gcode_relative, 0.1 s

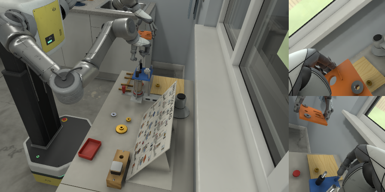R 596 -2 314, -4 12 -99, 62 78 7, 23, tips 15 23 122, 17 78 123, 6 47 80, -11 43 72. L 572 251 341, 0 0 -100, -100 -1 0, 91, tips 10 2 134, 25 -106 136, 7 -104 136, -11 -105 131. Base. Camera 779 -954 816, -12 78 -61, 98 19 5

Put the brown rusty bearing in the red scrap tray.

T1 G91 G1 X-0.1 Y0.1 Z-7.4 A0.0 B0.0 C0.0 S22.9
T2 G91 G1 X0.0 Y0.0 Z0.0 A0.0 B0.0 C0.0 S76.0
T2 M100 (thumb) 0.0 0.8 0.9
T2 M100 (ring) 1.0 -0.1 0.7
